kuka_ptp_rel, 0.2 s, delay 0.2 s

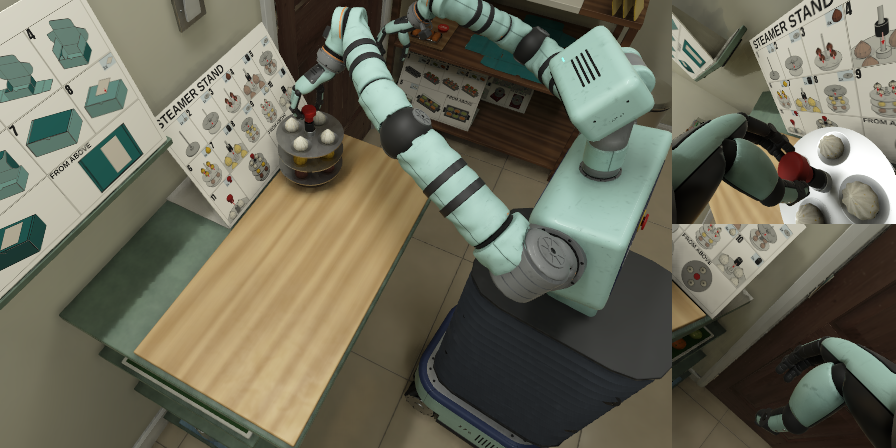R joints 81 57 -34 89 95 -106 66, 643 -230 1026, 0 0 -100, 99 13 0, 43, tips 13 12 104, 20 67 105, 5 68 106. L joints 126 23 -98 40 133 -131 151, 665 102 1060, 1 -1 -100, -36 -93 0, 31, tips 12 -17 105, 20 -60 105, 6 -60 105. Torso joints 167. Base. Camera 126 767 1795, 33 -49 -81, -81 -58 1

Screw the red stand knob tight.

R: PTP_REL {A1 0.00, A2 -0.03, A3 -0.01, A4 -0.06, A5 -0.02, A6 0.02, A7 -0.04}
R: GRIP(43.4)
L: PTP_REL {A1 -0.06, A2 0.32, A3 0.22, A4 0.56, A5 -0.58, A6 0.53, A7 -0.65}
L: GRIP(12.9)
L: SET_thumb({thumb_x 0.2, thumb_y -3.0, thumb_z -0.9})
L: SET_index({index_x 0.1, index_y 2.4, index_z -0.4})
L: SET_middle({middle_x 0.0, middle_y 2.0, middle_z -0.3})
